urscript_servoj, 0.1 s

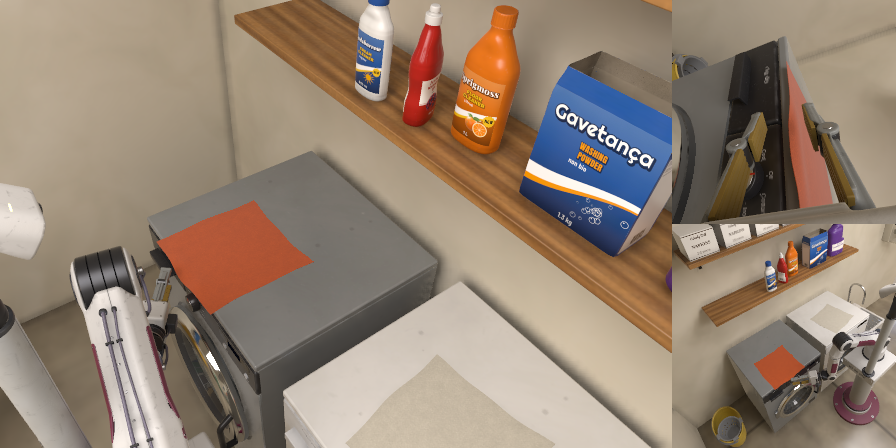R joints -78 58 121 22 -79 -83, 250 622 4, 54 83 -17, 20 7 98, 45. Camera 10 -355 1117, 45 56 -69, 80 -60 4
servoj([-1.3685, 1.0057, 2.1059, 0.3794, -1.3769, -1.4530])
rq_move(175)

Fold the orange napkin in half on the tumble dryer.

servoj([-1.3324, 1.0314, 2.1035, 0.3158, -1.4066, -1.4815])
